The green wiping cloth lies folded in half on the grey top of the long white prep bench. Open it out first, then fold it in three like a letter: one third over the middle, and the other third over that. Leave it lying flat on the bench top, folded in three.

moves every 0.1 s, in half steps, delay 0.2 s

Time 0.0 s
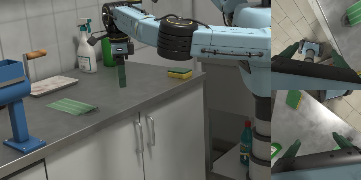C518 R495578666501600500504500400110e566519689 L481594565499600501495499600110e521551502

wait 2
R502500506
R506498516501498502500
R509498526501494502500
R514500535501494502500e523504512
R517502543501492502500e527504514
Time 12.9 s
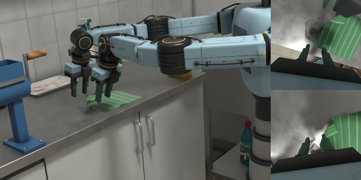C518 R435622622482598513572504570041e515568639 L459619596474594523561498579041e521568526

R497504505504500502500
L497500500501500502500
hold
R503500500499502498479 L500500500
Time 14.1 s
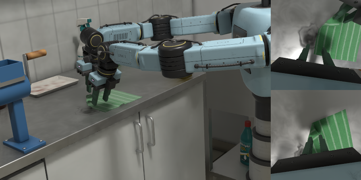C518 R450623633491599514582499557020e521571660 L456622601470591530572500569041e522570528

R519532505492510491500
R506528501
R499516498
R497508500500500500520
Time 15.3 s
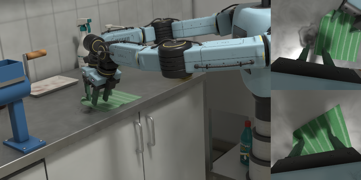C518 R453632637499600506588498548084e522575662 L456622601470591530572500569041e522570528

R462496501510496509500
R462492498512494508460
R471476493512488508460
R478460489509484508460
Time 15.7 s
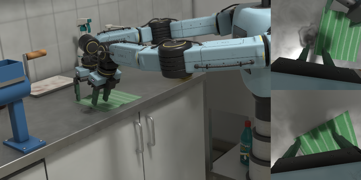C518 R445631638493599513587500550110e519573655 L456622601470591530572500569041e522570528

R470456473508480506460
R456462456508480506468
R455484452508480506500
R466504466508480506500
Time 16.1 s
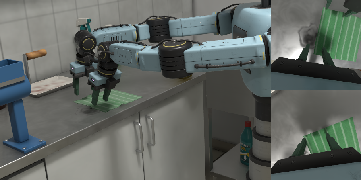C518 R438624635485597519580500560058e517570648 L456622601470591530572500569041e522570528

R482508484507488505500
hold
hold
hold
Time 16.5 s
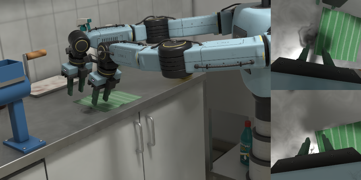C518 R431622627479595522572500569041e514568635 L456622601470591530572500569041e522570528

R504524502500500500493 L499506506500500500493
R508544504 L498512510
R508534504 L498516510
L499516508
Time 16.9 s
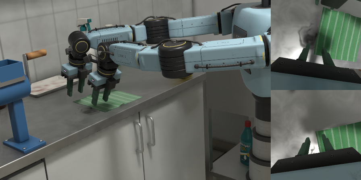C518 R431624627478595522572500570039e514569635 L456623601470591530572500569036e522570529

L500516503
R499502498 L500516500
R497510500 L500518500
R500518500 L500520500
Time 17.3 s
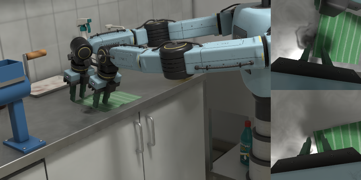C518 R432628628479595523572500570034e515572638 L456626603471591530572500569034e523572532

R502520499 L500520500
R500516500 L501516502
R498510501 L500516500
hold
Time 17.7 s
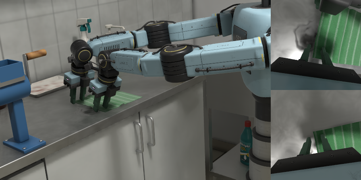C518 R432631627479595522572500570034e515573637 L456630603470591530572500569034e524574532

hold
R503506503499500498492 L503510503499500498492
R505504506500500500479 L505506506499500498479
R508504509 L509504511
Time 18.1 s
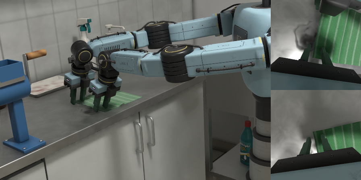C518 R432632627478595523572500570034e515573636 L456630603470590531572500569034e524575532

R509504511498500501493e503496532 L509504508497500500490
R509504511499500498494 L510506509498500501493
R509504511 L510506509
R506504508 L508506506
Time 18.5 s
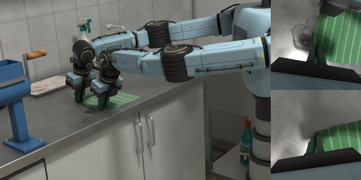C518 R434632629478595523572500570005e516573642 L457630604471591531572500569008e524574532

hold
L503506503500500497500
R501504502500500500500
hold
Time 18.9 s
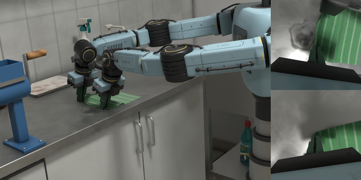C518 R435632630479595522572500570004e516573644 L459630605470590530572501570004e524574532

hold
R496498498 L497500497
R492494494 L493496495
R494490492500500500495 L493492495500500500495
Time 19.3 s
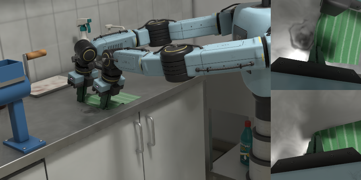C518 R435632630478595522572500570004e516573645 L459630606470591531572500570004e524574532

R497488497 L497488497
R503480503 L504478502
R509470511 L510470509
R519468520 L518470519
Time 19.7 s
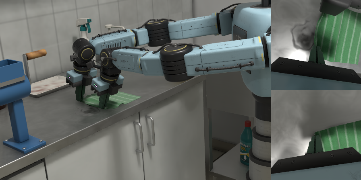C518 R434630629479595522572500570002e516572642 L458628605471591531572500570002e524574532

R529474528 L529474528
R535484533 L535482536e502484512
R538492536 L536492537e503488516
R539506538 L539508538e504498517
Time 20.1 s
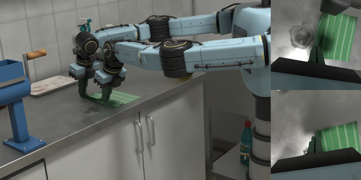C518 R438624633478595522572500570002e518569652 L462622608471591530572500570002e523570532

R536520537 L537520535
R530530530 L530528530
R522534523500500500514 L524532522500500500514
R513522513 L515522511
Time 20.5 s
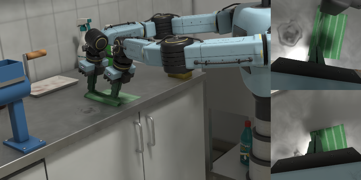C518 R446625641478595522572500570002e523570665 L470623617471591530572500570002e524570535

L504508505
hold
R501502502500500500512 L501500502500500500512
R510502512 L512502511
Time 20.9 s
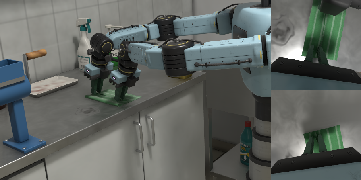C518 R449629644478595522572500570016e526573669 L473627620470591530572500570016e525572537

R521504522 L524504522
R526506525 L526506525
R524508522 L522506521
R516508516 L514508514
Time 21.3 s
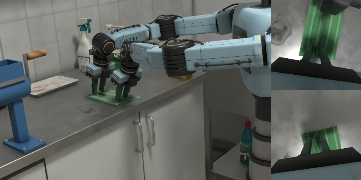C518 R452630647478595522572500570028e528573672 L476628622471591530572500570028e526572539

R508508509 L509510508
R503506503
R503498500499500498513 L504498505500500500513
R512468511495500494500 L513468513503500503500
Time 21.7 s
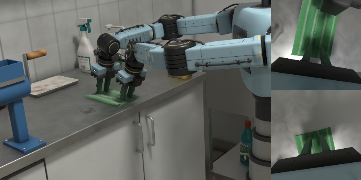C518 R455631651478595522572500570028e531573677 L479630626470591530572500570028e527573541

R525440526490500491500 L526440525508500506500
R541452544487500487500e534472544 L543452537510500509500e498472494
R549482553487500487500 L553480545510500509500e502486509
R532498536 L534496532e505496509
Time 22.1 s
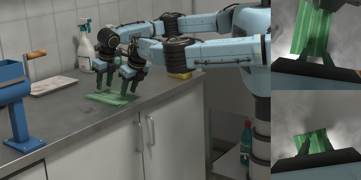C518 R458625653482597518572500570041e533571680 L482623629468589533572500570041e526570540

R510502512497500497500 L512500511
R500502497
hold
R500504500500500500493 L500504500500500500493
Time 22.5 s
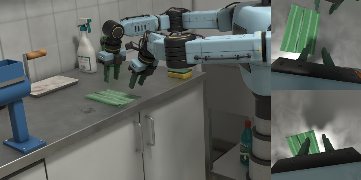C518 R465622661487598512572500570041e539568686 L490620635464586537572500570041e527568542

R493520495500496500500 L496520501500496500500
R488538489500494500500 L491538502500494500500
R491540492 L494540502500496500500
R496530498500498500500 L498530501
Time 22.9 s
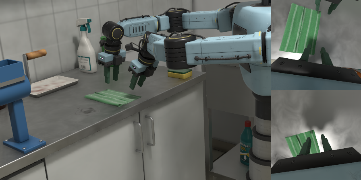C518 R465624660488598512571500571034e538569686 L490622635464586536571500570034e527569542

R500520500 L502520499
R500516500500500500492 L500516500500500500492
R497510497 L497510497
R495504494500500500484 L496506495500500500485
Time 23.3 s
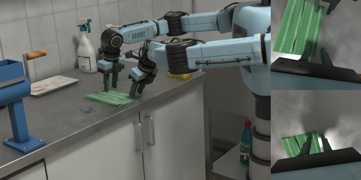C518 R463631659488599512569500572034e537572684 L489629635463586536570500572034e528573544

R492504494 L491508492
R491504492502500499493 L491508492500500500493
R490504491500500500494 L488508489499500498494
R490504491500500500495 L490508488
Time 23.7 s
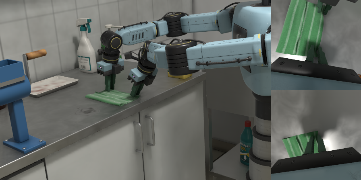C518 R462632658487599512570500572013e536572683 L488629634463585536570500572012e528574543

R493504495 L491508489499498498495
R497504497
hold
hold
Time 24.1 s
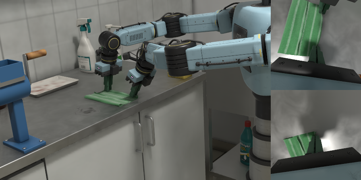C518 R461632656487598512570500572002e535572681 L486629632463586536570500572002e527574541

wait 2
R499494498 L497498497
R497484497 L495488497
R494472492 L492474494
R490466488 L490466488
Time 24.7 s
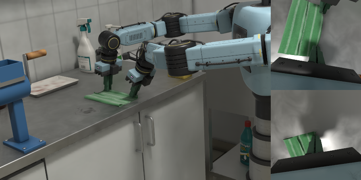C518 R460631656487598512570500572002e535572681 L486629632463586535569500572002e527573541

R481464480 L481466480e489476483
R471468472 L471468472e488478473
R466478466 L466476466e489486471
R464488463 L464488463
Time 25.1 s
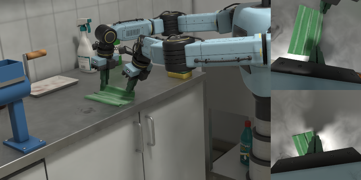C518 R457624652488599512569500572002e532570679 L482622629463586535569501572002e525570539

R462510461 L462510461
R464522463 L464522463
R470530467 L470532467
R478530477500500500514 L478532477500500500514
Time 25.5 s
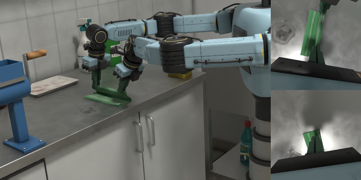C518 R449624644488599512569500572002e525569669 L474621620463586535569500572002e523568532

R488520489 L487520487
R495508497
hold
R499500498500500500512 L499500498500500500512
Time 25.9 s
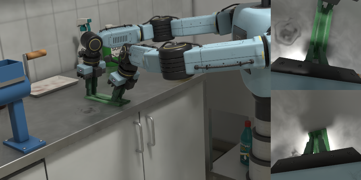C518 R445629640488599512570500572016e521572660 L470626616463586535569500572016e523572529

R490504488 L488504489
R479506478 L479506478
R475506474 L475506474
R478506477 L478508477
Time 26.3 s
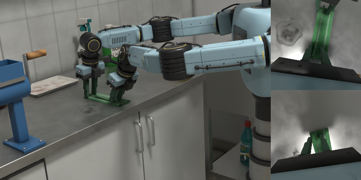C518 R443629638488599512570500572028e520572658 L469627614463586535569500572028e522572529

R484510484 L486510486
R491512492 L492512491
R496508495 L496508495
hold
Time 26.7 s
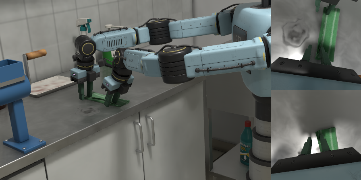C518 R439631634488599512570500572028e517572649 L465629610463586535569500572028e522574526

L499504498500500500500
hold
hold
R501482502 L499484498
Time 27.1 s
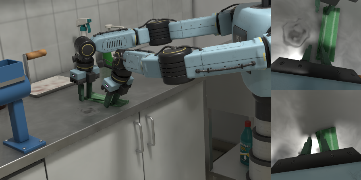C518 R439631634488599512569500572028e517573648 L464629610463586536569500572028e522574526

R504460505 L499462496
R510436509 L501438489e493460482
R520422517 L503424479e491450471
R530418530e519458557 L504418468
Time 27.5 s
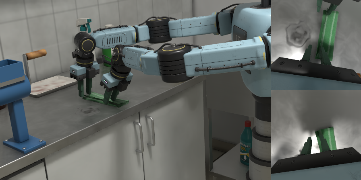C518 R440626634488599512569500572028e517571650 L464624609463586536569500572028e522572525

R537426535500500500500 L506426461
R536438537 L504436458
R533454530 L505454462
R519476520 L502474477
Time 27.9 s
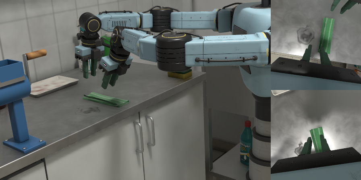C518 R446609641487598512569500572028e521563661 L465607602463586536569500572028e520562516

R506492508
L499500498
hold
hold
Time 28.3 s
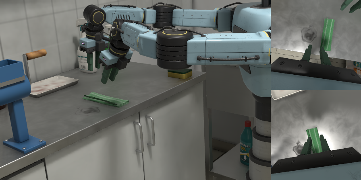C518 R450604644487598512570500572028e524561667 L466602598463586536569500572028e520559511

hold
hold
hold
hold
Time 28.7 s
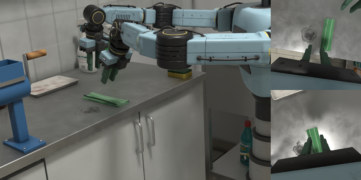C518 R450604644488598512570500572028e524561667 L466602597463586536569500572028e520559511

hold
hold
hold
hold
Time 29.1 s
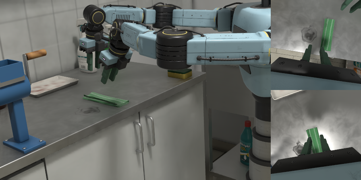C518 R450604644488598512570500572028e524561667 L466602597463586536569500572028e520559511

done
